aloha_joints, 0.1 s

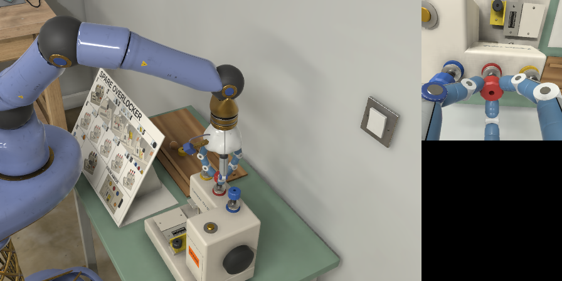R joints 84 40 44 84 -29 67 -86, 358 -426 266, 1 0 -100, 63 77 0, 22, tips 0 -19 145, 17 9 145, -17 10 146. Torso joints 572. Base. Camera -288 -1024 1037, 57 56 -61, 72 -69 4
[1.462, 0.703, 0.775, 1.469, -0.507, 1.175, -1.495, 0.16, 0.000, -0.019, 0.145, 0.017, 0.009, 0.145, -0.017, 0.010, 0.146, 0.572, 0.000, 0.000, 0.000]

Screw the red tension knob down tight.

[1.401, 0.668, 0.670, 1.468, -0.432, 1.151, -1.083, 0.05, 0.000, -0.002, 0.136, -0.006, -0.003, 0.131, 0.006, -0.005, 0.131, 0.571, 0.000, 0.000, 0.000]
